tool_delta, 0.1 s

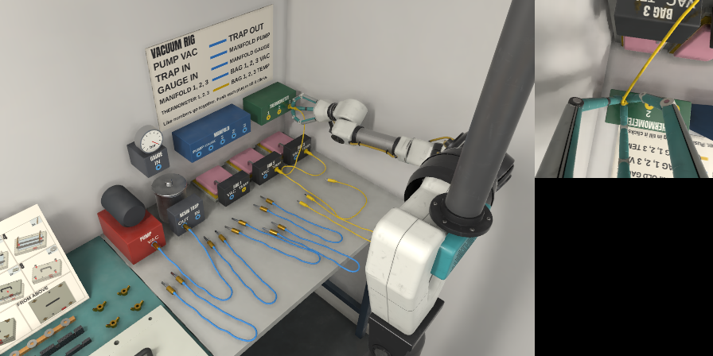R 99 907 1482, -59 37 72, -81 -32 -50, 7, tips 0 -10 197, 9 4 197, -9 5 198. Base. Camera 1101, 0 64 77, 100 0 0

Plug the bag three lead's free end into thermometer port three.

R498501507500500500514t500519492i473487487m526484487 B500500500
